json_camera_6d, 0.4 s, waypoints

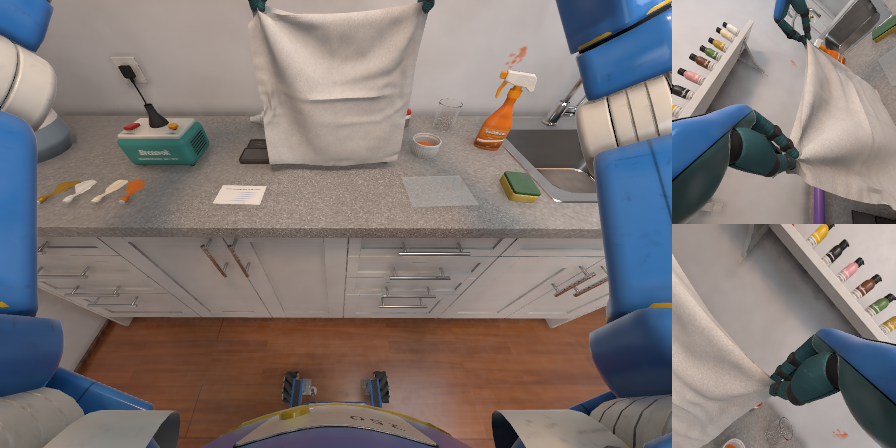R 169 -418 419, 0 36 93, -20 -91 35, 0, tips 15 39 125, 22 50 126, 5 45 125. L -150 -418 419, 0 36 93, -81 55 -21, 0, tips 13 -44 124, 24 -51 125, 3 -51 125. Base. Head 0 49. Camera 1326, 0 -66 -75
{"right": {"position": [0.169, -0.418, 0.419], "rotation": [-0.980, 0.186, -0.076, -0.201, -0.915, 0.351], "gripper": 0.000, "thumb": [0.015, 0.039, 0.125], "index": [0.022, 0.050, 0.126], "middle": [0.005, 0.045, 0.125]}, "left": {"position": [-0.150, -0.418, 0.419], "rotation": [0.591, 0.753, -0.289, -0.806, 0.551, -0.215], "gripper": 0.000, "thumb": [0.013, -0.044, 0.124], "index": [0.024, -0.051, 0.125], "middle": [0.003, -0.051, 0.125]}, "base": [0.000, 0.000, 0.000], "head": [-0.001, 0.850]}

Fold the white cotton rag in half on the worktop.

{"right": {"position": [0.169, -0.418, 0.418], "rotation": [-0.980, 0.186, -0.076, -0.201, -0.915, 0.351], "gripper": 0.000, "thumb": [0.018, 0.068, 0.111], "index": [0.018, 0.029, 0.114], "middle": [0.005, 0.038, 0.120]}, "left": {"position": [-0.150, -0.417, 0.418], "rotation": [0.591, 0.753, -0.289, -0.806, 0.551, -0.215], "gripper": 0.000, "thumb": [0.018, -0.072, 0.110], "index": [0.019, -0.034, 0.117], "middle": [0.005, -0.041, 0.120]}, "base": [0.000, 0.000, 0.000], "head": [-0.001, 0.850]}
